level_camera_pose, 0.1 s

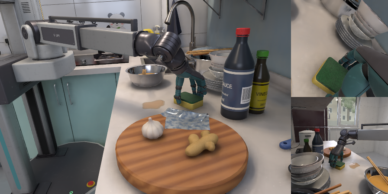R 141 292 724, 1 100 0, 79 -1 61, 77, tips 15 2 122, 21 93 122, 4 93 123, -12 94 120, -27 92 103. Camera 1141, -2 36 93, 100 6 0
R535573431501600500579499561077t500500500i500500500m500500500r500500500l500500500

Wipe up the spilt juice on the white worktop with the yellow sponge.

R535575431501600500579499561077i500499500l500502500
